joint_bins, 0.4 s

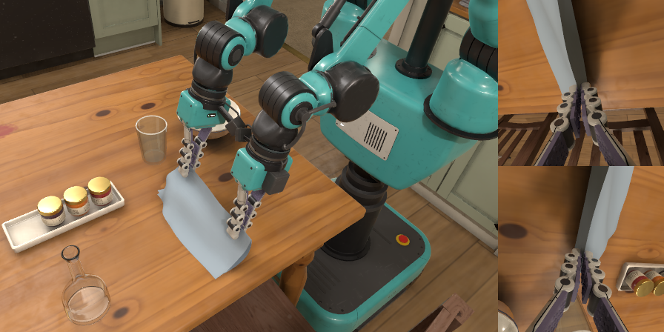R joints -13 38 147 -4 75 -75, 580 -72 70, 26 -1 -97, 97 -3 26, 2. L joints -8 38 148 -2 75 -83, 588 105 69, 26 -1 -97, -97 3 -26, 2. Torso joints 119. Camera 900 458 657, -49 -54 -68, -79 61 9

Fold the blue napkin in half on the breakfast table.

121 130 165 125 124 135 0 125 130 165 126 124 132 3 128
